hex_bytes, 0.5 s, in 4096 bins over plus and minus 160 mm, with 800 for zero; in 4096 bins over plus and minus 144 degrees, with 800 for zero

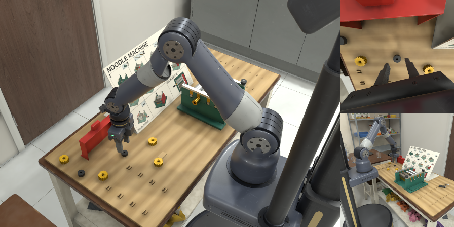R -165 969 849, 0 100 0, 35 0 94, 44. Base. Camera 1791, 1 69 73, 100 -1 0

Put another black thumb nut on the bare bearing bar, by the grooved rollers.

7F17E29F18008008009A8800800800
